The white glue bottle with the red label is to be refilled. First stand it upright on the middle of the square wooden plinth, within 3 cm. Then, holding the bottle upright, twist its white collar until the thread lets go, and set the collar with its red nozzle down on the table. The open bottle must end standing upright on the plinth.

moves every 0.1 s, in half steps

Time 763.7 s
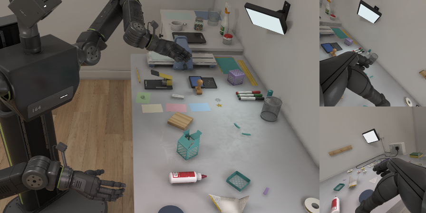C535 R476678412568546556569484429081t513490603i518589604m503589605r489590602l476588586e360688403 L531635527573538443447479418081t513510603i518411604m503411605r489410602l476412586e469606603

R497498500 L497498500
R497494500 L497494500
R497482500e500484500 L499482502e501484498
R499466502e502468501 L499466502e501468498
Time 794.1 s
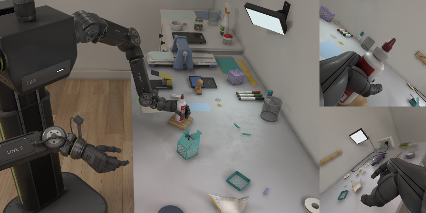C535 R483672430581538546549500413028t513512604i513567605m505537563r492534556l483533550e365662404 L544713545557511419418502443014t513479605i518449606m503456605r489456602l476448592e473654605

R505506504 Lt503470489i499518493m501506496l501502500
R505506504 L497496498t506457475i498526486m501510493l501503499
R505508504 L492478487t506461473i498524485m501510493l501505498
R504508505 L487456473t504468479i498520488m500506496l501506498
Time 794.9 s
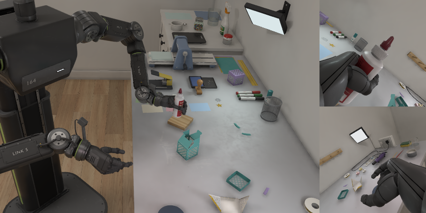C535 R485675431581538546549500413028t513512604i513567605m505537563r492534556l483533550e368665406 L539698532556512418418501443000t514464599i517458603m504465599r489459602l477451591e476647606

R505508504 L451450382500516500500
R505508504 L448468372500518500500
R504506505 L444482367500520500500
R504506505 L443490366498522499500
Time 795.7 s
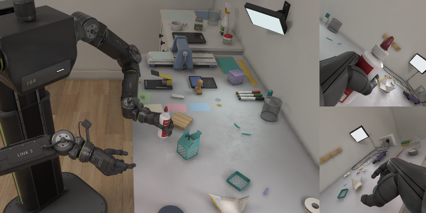C535 R487677433581538546549500413028t513512604i513567605m505537563r492534556l483533550e370667408 L521693490539511409408501461000t514464599i517458603m504465599r489459602l477452591e475669590

R503504502e505504504 L445500365501522498500e584502390
R502504504e505504504 L445500365501522498500t502472483i498520488r501501500e577498383
R502504504e505504504 L445500365501522498500e563498378
R502504504500500497500e505504504 L445500365503522500500e547500376
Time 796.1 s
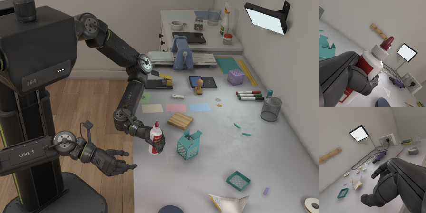C535 R488679433581538546549500413028t513512604i513567605m505537563r492534556l483533550e371667408 L511693463527511404404502473000t513464599i518458602m504465599r490459602l477452591e487670570

R502504504 L444504367503522500500i498519490r501506497e530502375
R502504504 L445506370502520501500e515506379
R502504504 L450512379500518500500
R502504504 L455516390502518501500t502472484i498520489r500501500l502504499
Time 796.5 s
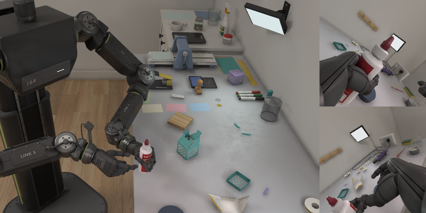C535 R489680434581537546549500413028t513512604i513567605m505537563r492534556l483533550e371668409 L501695441516511402401502484000t514464599i518458603m504465599r490463600l477452591e491672550

R502504504 L462518407502516501500
R502504504 L467518426502512501500
R504502505 L479512455
R504502505 L490506480500504500500
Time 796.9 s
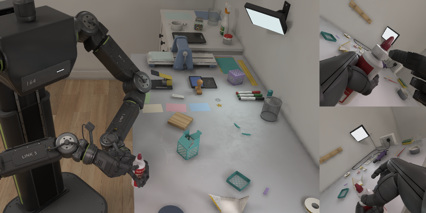C535 R490680434581537546549500413028t513512604i513567605m505537563r492534556l483533550e372669410 L496698429510511401401502490000t513464600i518458603m504465599r490462601l477452591e487674538

R502502504 L496500495
hold
hold
Lt501473485r500501499
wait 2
Lr501502499
hold
R500498503 L500500503
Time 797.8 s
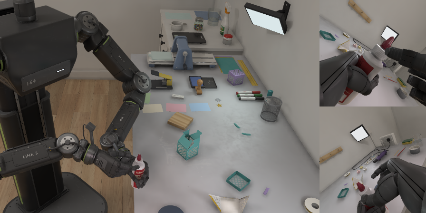C535 R490681434581537546549500413028t513512604i513567605m505537563r492534556l483533550e372669410 L496698428509511401400501491000t513465600i518458603m504465599r491463600l477452591e487674537

hold
hold
hold
R513508512 L500496500500500497500
R527518520 L500496497498500496500
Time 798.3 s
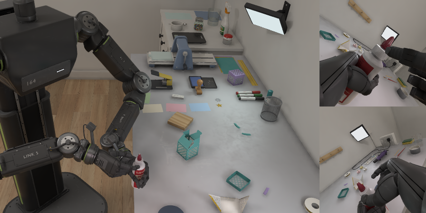C535 R490681434581537546549500413028t513512604i513567605m505537563r492534556l483533550e373670410 L496698428509511401400501491000t513465600i518458603m504465599r491463600l477452591e487674537

R537522525 L501496496498500496500
R533518522 L501496496496500495500
R521510515
Lt502473485i498519490r500503498l501505498
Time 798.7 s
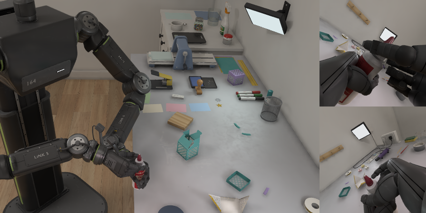C535 R497684438581537546549500413028t513512604i513567605m505537563r492534556l483533550e379673414 L497698427509509401400504491000t513465600i518458603m504465599r491463600l477452591e487674536

R500500503
Li498518491
hold
Rt500503500i500498500
Rt500506500i500495500
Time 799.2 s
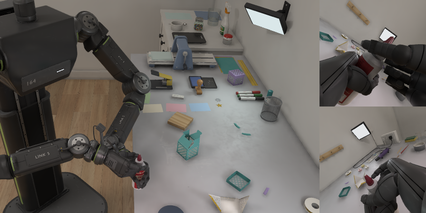C535 R497685438581537546549500413027t513512604i513567605m505537562r492534556l483533550e379673415 L497698427509509401400504491000t513465600i518457603m504465599r490464598l477454590e487674536

hold
Rt500504500i500496500
Rt500504500i500496500
Ri500496500
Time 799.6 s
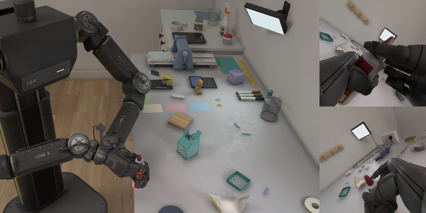C535 R497685438581537546549500413019t513518604i513561605m505537562r492534556l483533550e379673415 L497698427509509401400504491000t513465600i518457603m504465599r490464598l477454590e487674536

Rt500503500i500496500
Rt500503500i500496500
Rt500503500i500496500
Rt500504500i500496500
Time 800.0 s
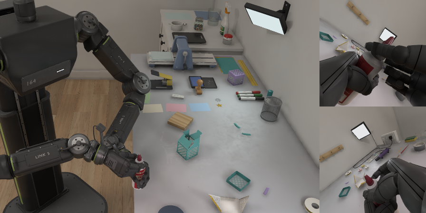C535 R497685438581537546549500413013t513521604i513557605m505537562r492534556l483533550e379673415 L497698427509509401400504491000t513465600i518457603m504465599r490464598l477454590e487674536

Rt500504500i500496500
Rt500499500i500496500
Ri500496500
Ri500496500
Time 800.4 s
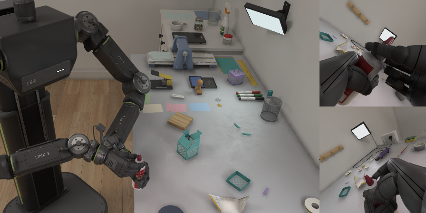C535 R497685438581537546549500413011t513521605i513552605m505537562r492534556l483533550e379673415 L497698427509509401400504491000t513465600i518457603m504465599r490464598l477454590e487674536

R500500503500498500500t500502500i500499500 L497498500500502500500
R500500503500488500500t501521494i503482493m500500499r500500498l500500499 L494496501497514498500
R502500501500474500500t504538482i507467479m500500497l500500498 L490494500491530496500
R502500501500466500500t506541476i509463473r500500497 L487494501486540495500
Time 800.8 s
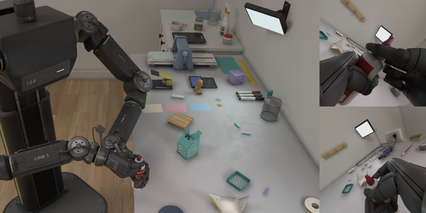C535 R497685439576537553557500418003t514526604i514545603m505537557r492534554l482533548e379671413 L495697427499505400400506501000t513465600i518457603m504465599r490465598l477454590e488673538

R500498500500462500500t506541474i509465473m500500498l500500498 L489494502482544497500
R500498500500462500500t505542471i508466472m500501498r500500498l500500498 L488496503482546497500
R498496499500460500500t504541472m500500499r500500498l500500498 L485496507481548499500
R498496499500460500500i508467473r500501498l500500498 L487496508483548500500i498518490r500500501l502503499
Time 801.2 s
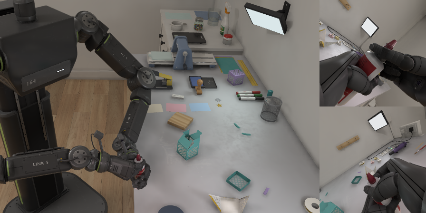C535 R497685440563537568574499433000t517529603i515543602m505539551r492534549l482533546e381662406 L493696427473495404404509526000t513464599i518457603m504465599r490465598l477455589e492670540

R500496497502460501500m500499501r500501498 L486496509484548501500
R500496497502460501500l500501498 L487498508487548501500
R500494497502458501500t501538473r499501499 L487498508492548501500t502474486r500498501
R498494496500458500500 L487500511497548500500
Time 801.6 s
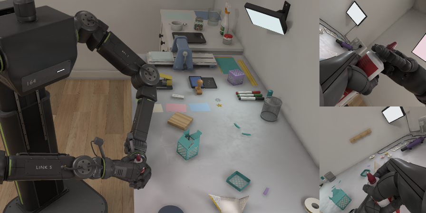C535 R497685440546537581587500451000t520530602i515542601m505538549r492536546l482534544e387649400 L490695428449489415414510550000t513464599i518457603m504465599r490464600l478456589e495665539

R498494496500458500500t499539473i507469475l500501499 L487500511497550500500
R498494496500458500500e559434501 L489500512498550499500
R501494496499458502500 L491498513498550499500i498519490r500501500l500501500
R500494497499456502500 L491498513498548499500
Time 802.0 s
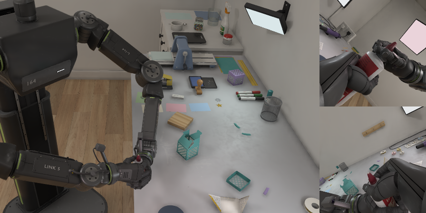C535 R496685441527537589596499471000t520530602i515542601m505538548r491536547l481535543e395638399 L488695430428489432431509572000t513463599i518457603m504465599r490463600l478457589e499658533

R500494497499456502500 L489498514497548500500
R498496496500456500500 L492498514497548500500r500498501l501502500
R499496494500460500500 L492498514496546499500
R499496494499472502500 L494498511497532498500
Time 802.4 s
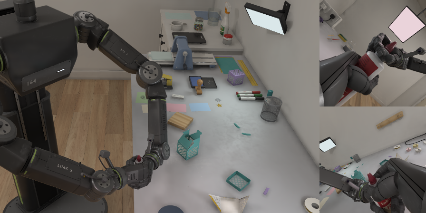C535 R496685441505537593600499495000t519529602i515542602m505538550r491536547l481535543e405634403 L486696432412489454453509588000t513463599i518457603m504465599r490462601l477457589e499654525

L494498508r500500499
Rt498539473
Lr500502499l501502500
hold
R499498502
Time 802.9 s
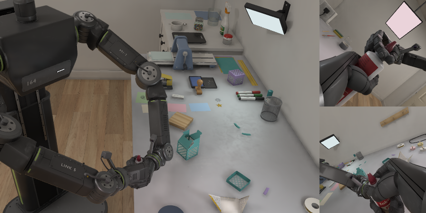C535 R496685441501537593600500499000t519529602i515542602m505539550r491536547l481535543e408634404 L486695433410489458457509590000t514463599i518457603m504465599r490464600l477457590e498654522

Lr500499500l501503499
hold
hold
R499498502 Li498519489r500501500l502503499
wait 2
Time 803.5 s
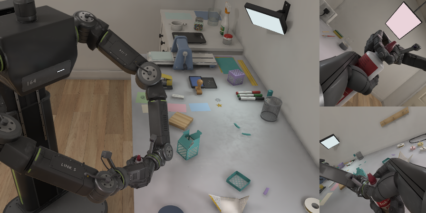C535 R496685441501537593600500499000t518529602i515542602m505539550r491536547l481535543e407634404 L486696433410489458457510590000t513464599i518458603m504465599r490463600l477458589e498654523

R497498500t498540472 Lr500499501
Rt498539474i506471477m500500502
R497496498498500499500t497521491i502484491m500500501
R499494492496502499500t501500500i500499500
R500494490493502500500t500499500i499501500
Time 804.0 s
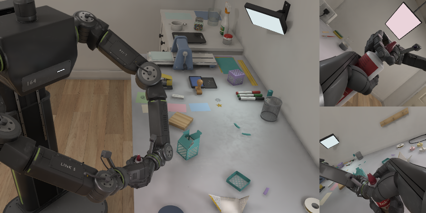C535 R496685441502539592600499499002t519527603i515544603m505539550r491536547l481535543e407633404 L486695433410489458457510590000t513463599i518458603m504465599r490463600l477459589e498654523

R500494490492502501500t500499500i500501500
R499496492490502500500t499500499i500501499
R498496493490504500500t499499500i500503500m500500501r500500501l500500501
R499494494490504500500t496492500i499513501m500499504l500500502
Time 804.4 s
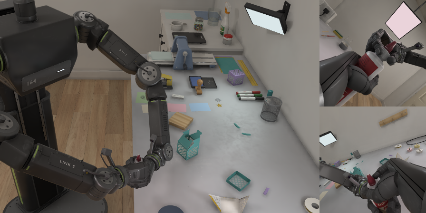C535 R496685440503544590600500497008t519523603i515548603m505538552r491536547l481535543e407631403 L486696433410489458457510590000t513464599i518458603m504465599r490463600l477459589e498654522

R498496496489504502500t494487501i498520502m500499505r500498505l500499503
R497496498492502501500t493488500i498519501m500498507r500499503l501498504 Li498521488r500499500
Rt496494501i498508501m500499506r500499505l501499502
Rt499500501i499500501m500500505r500499504l501500501
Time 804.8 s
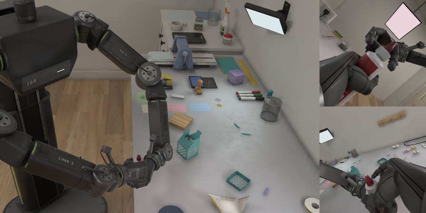C535 R496685439504548588600500496028t512511604i512567605m505536560r491534552l482533547e406629402 L486696433410489458457511589000t513464599i517458603m504465599r490462600l477459589e498654523

Rm500500503r500499504l500500501 Lr500502499
Rr500500502
R499498502498500499500t500502500m500500501r500500501l500500501
R497496500488514499500l501500501 L502498497500478500500r500498501
R494490495474534501500 L507498490498442499500
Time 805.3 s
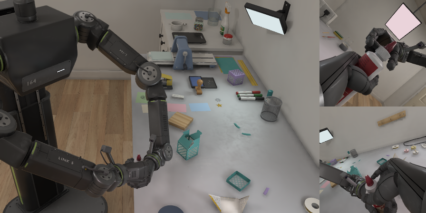C535 R496685439505549587600500494025t512514605i512565606m505536562r491534555l482533548e405628402 L486696433411489455454511588000t513464599i517458603m504465599r490464600l477459589e498654524

R489486494462554504500l500500501 L512498487498410499500
R487484498454562508500l500500501 L515496486500396500500r500501499
R488486503455564514500 L517496490503392500500e441598570
R492490504456566520500e525422516 L522498494503390500500e422600535
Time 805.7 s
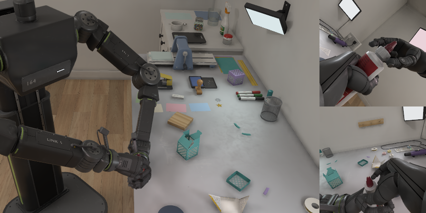C535 R495683438529569567592499461024t512514605i512565606m505536562r491533555l482533549e399617398 L490695428449487415414512550000t513464599i517458603m504465599r490463600l477459589e495666539

R495494506458566526500e547440530 L525502496503388500500
R495498506461566533500e559458538 L528504499503388502500
R492500507470552530500 L520506503503408502500
L509506504503444502500
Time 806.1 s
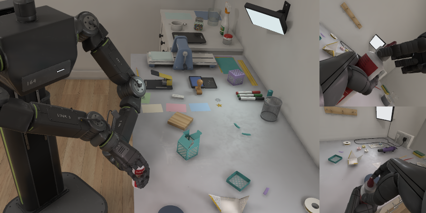C535 R495683437536586536571500430024t512514605i512565606m505536562r491533555l482533550e407608403 L497695427508489401401512491000t513464599i517458603m504465599r490463599l477459589e480680536

L502502504
R500498503498504503500
hold
hold
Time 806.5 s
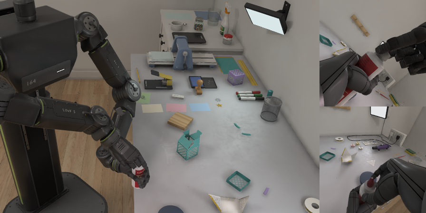C535 R495683437535588532567500426024t512514605i512565606m505536562r491533555l482533550e409607405 L497696428519489402403512480000t513464599i517458603m504465599r490463599l477459589e477682534

Rt500501500i500498500
Rt500506500i500492500
Rt500512500i500487500
Rt500505500i500496500
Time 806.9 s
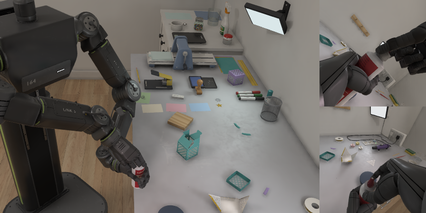C535 R495683438535588532567500426015t512519605i512558606m505536562r491533555l482533550e409607405 L497696428519489402403512480000t513464599i517458603m504465599r490463599l477459589e477682534

Rt501506498i501493498m500500499
Rt501511497i502489496m500500497r500500498l501500498
Rt501515496i502486495
R500498500501482498500i502487496m500500497r500500497 L494498501500516500500
R501498498500452500500t501516496i502487496m500500497l500500498 L488498499500544500500
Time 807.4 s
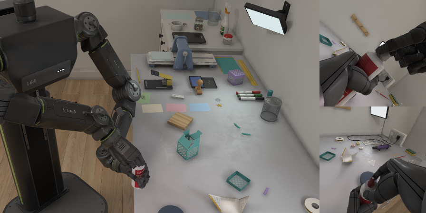C535 R495683438534588533569500428012t512521604i513555605m505537559r491533553l482533548e409607405 L497696428517489402402512482000t513464599i517458603m504465599r490463599l477459589e477681535

R502498497500426500500r500500498e492466501 L483498500500568500500
R504498498500414500500m500500497r500500498l500500498 L479498502500580500500
R506498499501412498500 L478498506500582500500
R507494498501414496500m500500498r500500498l500501498e551452555 L481498509503580500500t501474486i498519489r500501500
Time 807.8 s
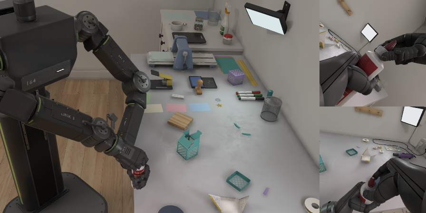C535 R495683438516588545594501466012t513521604i513554605m505537555r492533551l482533545e410599407 L493695427475488404404512524000t513464599i517458603m504465599r490463599l477459589e488674540

R507494498500414497500m500500498r500500498e550488544 L482500511504580498500
R503496500500412500500e541526528 L483500513504580498500
R501498498498412503500i502490497m500501498r500501498l500501499e540556517 L482502514502582497500r500497501
R501498498499410502500e539582514 L484502515502582497500
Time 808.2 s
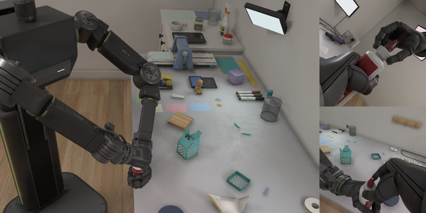C535 R496683438493588547598499518013t514520605i513553605m505537553r492533549l482535544e417600413 L488695430434488426425512565000t513463599i518458602m504465599r490464600l477459589e498661535

R501498498499410502500e547598524 L485500517502584497500
R502498501499410502500e557612544 L486500519503584500500i498519490r501503499
R500498500499424502500 L487498518503572500500
R497498500500454500500t499516495i502487496r500501499l500500499 L489496512503546500500
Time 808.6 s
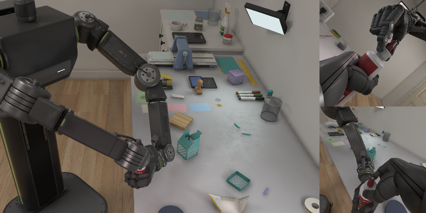C535 R496683438470588536576500564013t514521605i513555605m505538552r492534548l482535543e426617419 L486696434407489465464511593000t513463599i518457603m504465599r491464600l477459589e496655520

R496496499500480500500 L492496507
L493496502498506499500
Li498520488
hold
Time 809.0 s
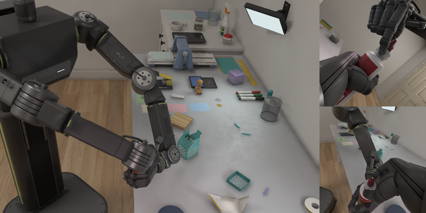C535 R496683438466588534570500571012t514522604i514555605m505538552r492535547l481535542e428620421 L485696435404490475474511596000t513463599i518457603m504465599r491465599l477459589e494656516

hold
Rt499508498i500492498r500501500
Rt500501500i500499500r500501500 L496498502
Rt500499500i500501500r500499500
Rt500499500i501501500r500499500
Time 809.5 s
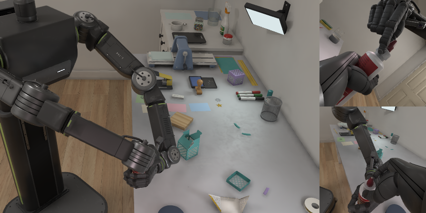C535 R496683437466588534570500571015t514520605i514557606m505538552r492535547l481535542e428620421 L485696435404490475474511596000t513464599i518458602m504465599r491465599l477459589e494656516

Rt499498500i500502500
R496498502i500502500
Rt499494500i499506500m500499503r500500502l500500501 Li498521488
Rt499495500i499506500m500499506r500499503l501498504
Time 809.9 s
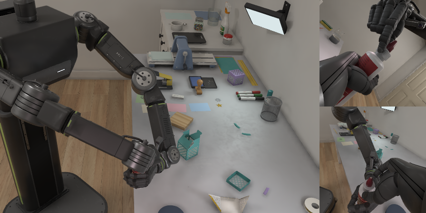C535 R496683437466588534570500571021t513516605i514562606m505537554r492535548l481535543e428620421 L485696435404490474473511596000t513464599i518458602m504465599r491465599l477459589e494656516

Rm500499507r500499506l500499503
Rm500500505l501499505 Li498520489
Rm500500504
Rr500500502l501499503
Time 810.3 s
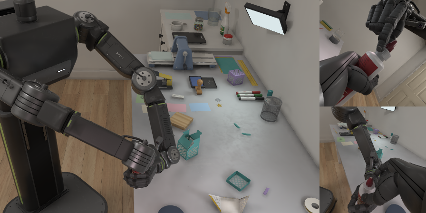C535 R496683437466588534571500571024t513514605i513564606m505536561r492534553l482533548e428620421 L485696435404490474473512596000t513464599i518458603m504465599r491465599l477459589e494656516

R496500499500516500500r500500502e484498478 L500498497500484500500
R491500498500550500500l500500501 L502498491500452500500
R490498497498582499500l500500501e410452409 L505498486500424500500
R488494499498600499500 L509496484500406500500
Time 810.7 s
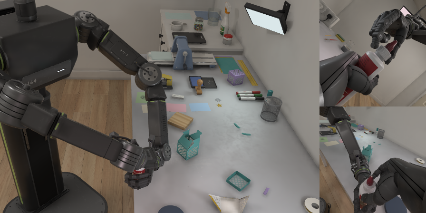C535 R496684437477588541589501546024t513514605i513564606m505536562r492534555l482533550e421615413 L487696432416488447446512583000t513464599i518458603m504465599r491465599l477459589e498656525

R490490503500606497500 L511494486501402498500e489560599
R490492503502608497500 L516496489501400498500e459582582
R489496504502610497500 L519498491503402500500e434594556
R490498503501610498500e513410539 L522500494502400501500e417598528
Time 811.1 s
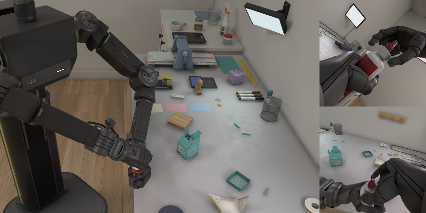C535 R496682438508588548599500483024t513514605i513564606m505536562r492534555l482533550e411601408 L491695428459489410409513540000t513464599i518458603m504465599r491465599l477459589e493668540

R490498500500610500500e524434545 L524500498502398501500e406590496
R488502496498610503500e523474532 L524502501502396501500e402578465
R485504497498592503500e520500517 L519504501503412502500
R487504501498558503500e516510509 L510504503502442504500
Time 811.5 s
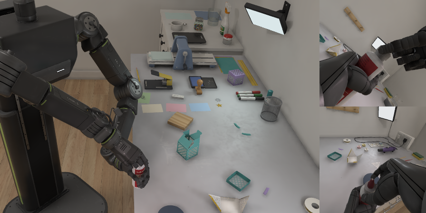C535 R495682438532587536575500434024t513514605i513564606m505536562r492534555l482533550e414593413 L497695428507489401401513491000t513463599i518458603m504465599r491465599l477459589e478681537

R492504501e509508504
Re504506501
hold
hold
Rt500506500i500495500
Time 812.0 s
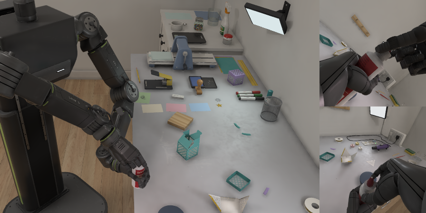C535 R495683437535588532567500426024t513514605i513564606m505536562r492534555l482533550e415594413 L498695428519489402403511479000t513463599i518458603m504465599r491465599l477459589e475683535

Rt500511500i500489500
Rt500512500i500488500
Rt500505499i500495499
R499498502t501509497i501493497m500500498r500501498l500500498
Rt501514495i502488495m500500497r500500497
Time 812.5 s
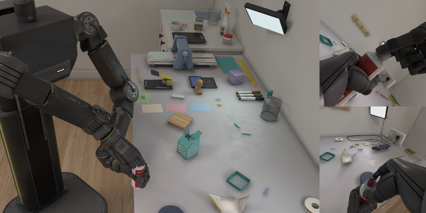C535 R495683438535588532567500426013t513521605i513556605m505536562r492534555l482533550e415594413 L498695428519489402403511479000t513464599i518458603m504465599r491465599l477459589e475683535

R499498502500486500500t501514496i502488496l501500498e491510488 L494498501500512500500
R501498498500458500500t501515496i502487496m500500497r500500498l501500498e473520470 L488498499500540500500
R502498497500432500500r500500498 L483498500498564499500
R505498496500416500500m500500497r500500498l500500498 L479498502498578499500
